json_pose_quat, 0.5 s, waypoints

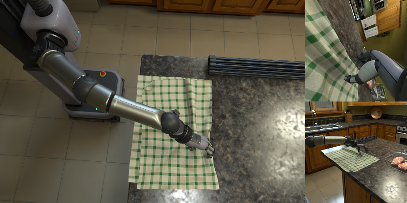R 689 -483 955, 19 -36 -91, 96 -10 24, 49, tips 12 9 104, 18 70 105, 3 71 105, -11 71 102. Camera 519 -581 1767, -2 32 -95, 100 7 0
{"arm": {"position": [0.689, -0.483, 0.955], "rotation": [0.204, 0.741, 0.638, -0.047], "gripper": 0.049, "thumb": [0.012, 0.009, 0.104], "index": [0.018, 0.070, 0.105], "middle": [0.003, 0.071, 0.105], "ring": [-0.011, 0.071, 0.102]}}

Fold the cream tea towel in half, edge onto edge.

{"arm": {"position": [0.687, -0.482, 0.937], "rotation": [0.202, 0.741, 0.638, -0.048], "middle": [0.003, 0.070, 0.105]}}
